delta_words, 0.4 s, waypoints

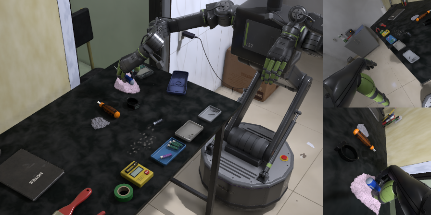R -136 1030 1504, -17 93 31, -89 0 -46, 19, tips 15 29 124, 21 62 125, 4 62 125, -12 56 121, -27 59 109. L 422 852 1294, 0 100 0, 62 0 79, 96, tips 15 12 123, 21 -106 124, 4 -106 125, -13 -107 122, -28 -104 102. Camera 1878, 1 62 78, 100 -1 0

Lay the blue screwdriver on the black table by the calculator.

R right 5 down 2 near 9 close 15t500516495i499491497m500495498r501498499l500501500 L right 0 tipaway 0
